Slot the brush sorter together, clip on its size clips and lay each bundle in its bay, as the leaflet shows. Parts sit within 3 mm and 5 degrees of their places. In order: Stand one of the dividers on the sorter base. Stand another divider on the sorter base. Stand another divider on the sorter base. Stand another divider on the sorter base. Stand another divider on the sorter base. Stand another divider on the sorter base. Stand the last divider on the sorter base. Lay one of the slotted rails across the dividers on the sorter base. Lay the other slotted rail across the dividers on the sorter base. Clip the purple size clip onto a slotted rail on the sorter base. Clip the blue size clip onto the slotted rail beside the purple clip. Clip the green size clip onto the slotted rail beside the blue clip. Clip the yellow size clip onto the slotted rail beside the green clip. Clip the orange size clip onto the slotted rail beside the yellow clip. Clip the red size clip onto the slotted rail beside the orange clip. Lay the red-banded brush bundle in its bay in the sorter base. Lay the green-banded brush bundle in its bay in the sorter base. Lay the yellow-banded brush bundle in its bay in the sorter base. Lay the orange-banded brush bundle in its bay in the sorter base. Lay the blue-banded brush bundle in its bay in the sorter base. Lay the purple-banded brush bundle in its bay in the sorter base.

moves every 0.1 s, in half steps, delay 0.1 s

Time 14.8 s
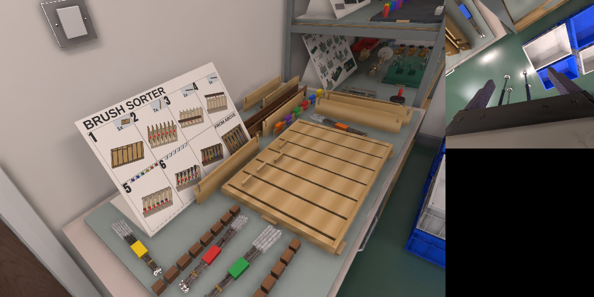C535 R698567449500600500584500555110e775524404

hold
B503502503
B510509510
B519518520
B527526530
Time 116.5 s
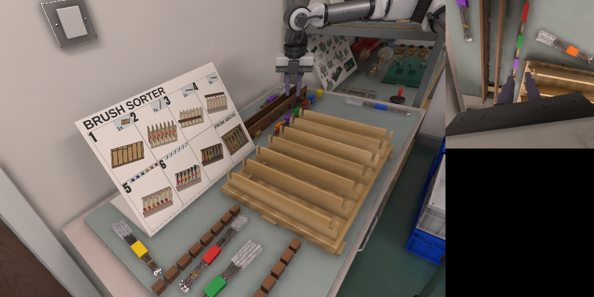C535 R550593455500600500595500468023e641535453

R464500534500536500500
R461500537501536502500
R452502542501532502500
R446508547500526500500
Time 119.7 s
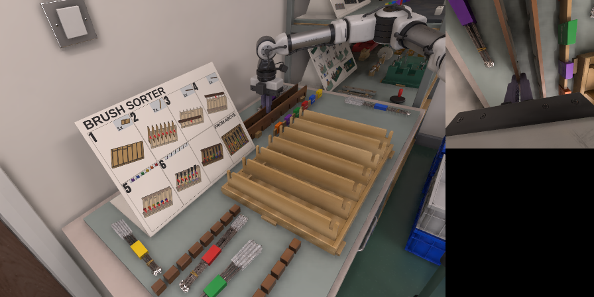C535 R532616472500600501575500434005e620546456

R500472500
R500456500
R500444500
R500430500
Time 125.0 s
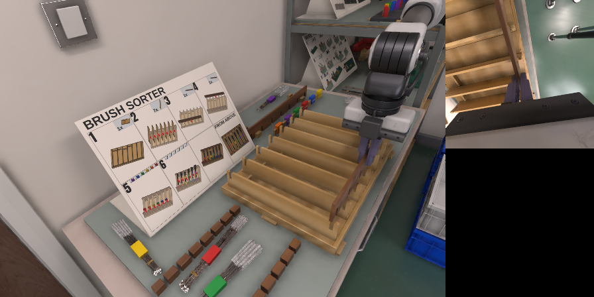C535 R570595362501600500575500434005e633530427

R500500500
hold
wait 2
R499504498
R497508497
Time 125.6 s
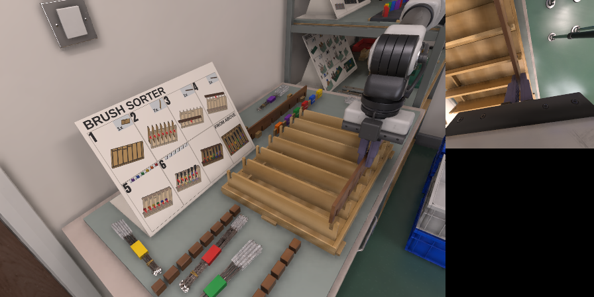C535 R570596362501600500575500434005e632530427

R499512498
R500514500
R500516500
R500518500e494514502
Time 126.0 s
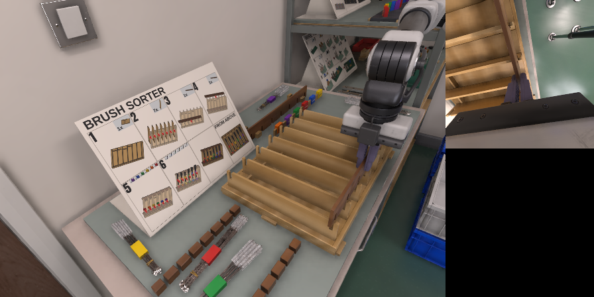C535 R570599362501600500575500434005e631531427

R500516500
R500514500
R497512500
R499510498
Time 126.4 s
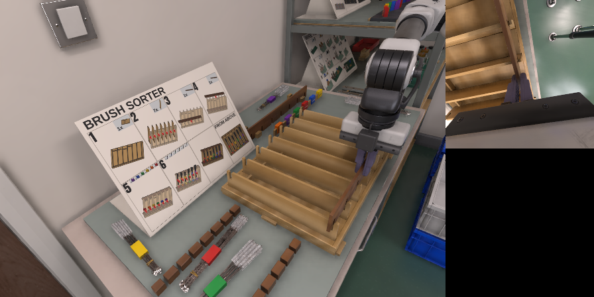C535 R570602362501600500575500434005e630534427

R500508500
R500506500
R500506500
R500506500
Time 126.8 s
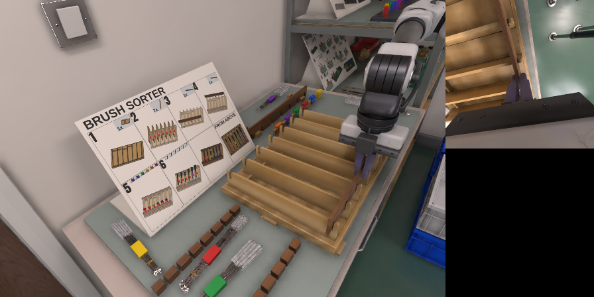C535 R570604362501600500575500434005e630535428

R500508500
R501512502
R501514502
R500514500
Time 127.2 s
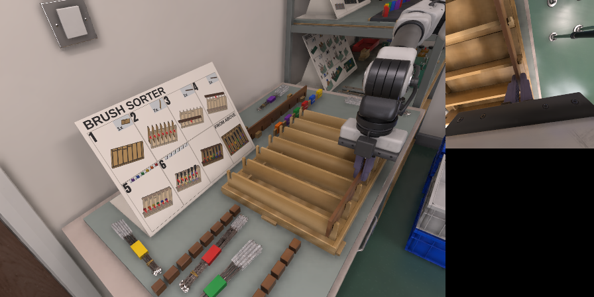C535 R570606362501600500575500434005e630535428

R500512500
R500510500
R500510500
R500510500
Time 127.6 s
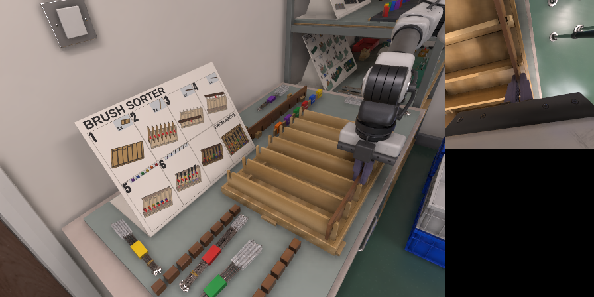C535 R570609362501600500575500434005e630537428

R498508501
R500506500
hold
hold
